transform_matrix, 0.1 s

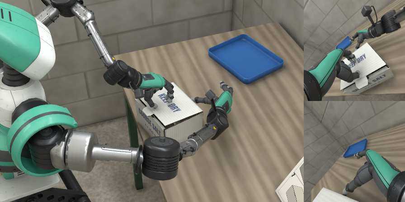R 659 -73 104, 0 95 -30, 100 1 5, 96, tips 16 -23 119, 24 106 124, 6 106 125, -10 41 66, -21 39 59. L 469 -65 141, 17 0 -99, -99 0 -17, 37, tips 16 -28 123, 24 -79 125, 6 -80 126, -10 -40 66, -22 -39 60. Base. Camera -120 -1173 1253, 34 67 -66, 87 -49 -5
right matrix: -0.053 0.999 0.005 0.659 0.303 0.011 0.953 -0.073 0.951 0.052 -0.304 0.104; gripper: 0.096; thumb: 0.016 -0.023 0.119; index: 0.024 0.106 0.124; middle: 0.006 0.106 0.125; ring: -0.010 0.041 0.066; little: -0.021 0.039 0.059
left matrix: 0.000 -0.986 0.169 0.469 -1.000 0.000 0.000 -0.065 0.000 -0.169 -0.986 0.141; gripper: 0.037; thumb: 0.016 -0.028 0.123; index: 0.024 -0.079 0.125; middle: 0.006 -0.080 0.126; ring: -0.010 -0.040 0.066; little: -0.022 -0.039 0.060
base: 0.000 0.000 0.000

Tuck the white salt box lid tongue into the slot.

right matrix: -0.053 0.999 0.005 0.659 0.303 0.012 0.953 -0.073 0.951 0.052 -0.303 0.104; thumb: 0.016 -0.025 0.118; index: 0.024 0.106 0.125; middle: 0.006 0.107 0.125; little: -0.021 0.039 0.060
left matrix: 0.000 -0.986 0.168 0.466 -1.000 0.000 0.002 -0.065 -0.002 -0.168 -0.986 0.141; thumb: 0.016 -0.027 0.123; little: -0.021 -0.039 0.060
